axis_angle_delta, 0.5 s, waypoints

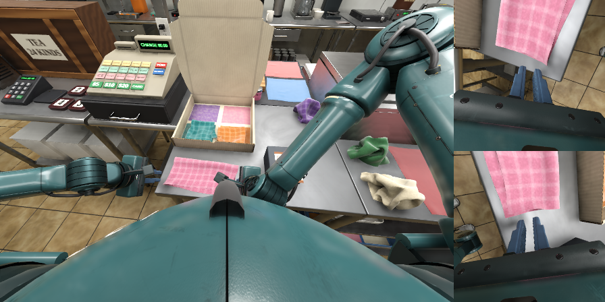R 323 -43 36, 49 16 -85, 87 -9 49, 14. L 356 242 33, 45 -25 -86, -87 8 -48, 14. Base. Head 0 52. Camera 104 0 496, 62 0 -79, 0 -100 0

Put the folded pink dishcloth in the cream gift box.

right position: -0.1 -0.4 0.1; rotation: -0.98 0.21 -0.02 0.3
left position: 0.0 0.5 0.2; rotation: -0.76 0.65 -0.08 0.3
base: 0.0 0.0 0.0
head: -0.2 -0.1
